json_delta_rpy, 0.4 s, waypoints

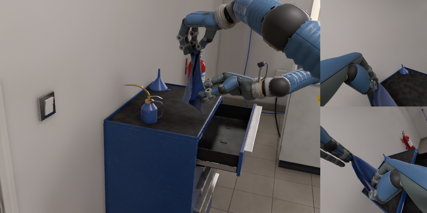R 693 -353 349, 84 43 -34, 45 -89 0, 14, tips 26 55 198, 37 95 200, 7 94 200, -22 96 194. L 749 -383 530, 28 -34 -90, -90 24 -38, 0, tips 26 -63 198, 37 -85 201, 7 -80 198, -22 -81 194. Camera 411 1042 840, 30 -88 -37, -94 -33 4

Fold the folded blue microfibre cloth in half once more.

{"right": {"position": {"x": 0.3, "y": -0.3, "z": -0.2}, "grip": 0.00, "thumb": {"thumb_x": 0.1, "thumb_y": 9.0, "thumb_z": 0.0}, "index": {"index_x": 0.0, "index_y": -8.9, "index_z": 0.1}, "middle": {"middle_x": 0.0, "middle_y": -9.6, "middle_z": 0.1}, "ring": {"ring_x": 0.0, "ring_y": -8.0, "ring_z": 0.0}}, "left": {"position": {"x": -0.1, "y": -0.1, "z": 0.1}, "thumb": {"thumb_x": 4.1, "thumb_y": -33.3, "thumb_z": -13.5}, "index": {"index_x": -1.8, "index_y": 24.3, "index_z": -10.1}, "middle": {"middle_x": 1.2, "middle_y": 6.9, "middle_z": -3.2}, "ring": {"ring_x": 0.0, "ring_y": 0.1, "ring_z": 0.0}}}
